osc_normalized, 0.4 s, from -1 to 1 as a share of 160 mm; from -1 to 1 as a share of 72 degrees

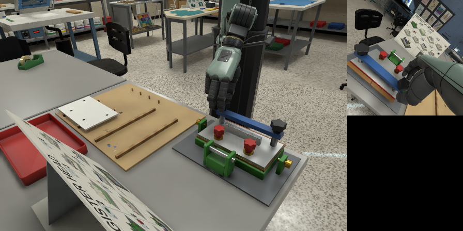R 482 141 1038, 0 0 -100, 100 -10 0, 52, tips 19 20 148, 30 91 150, 8 91 149, -13 48 80. Base. Camera 1106 341 1399, -72 -45 -54, -51 86 -3

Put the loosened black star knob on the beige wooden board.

[0.001, 0.000, 0.002, -0.002, -0.004, -0.439, 0.10, 0.000, 0.000, 0.000, 0.000, 0.000, 0.000, 0.000, 0.000, 0.000, 0.000, 0.000, 0.000, 0.000, 0.000, 0.000]
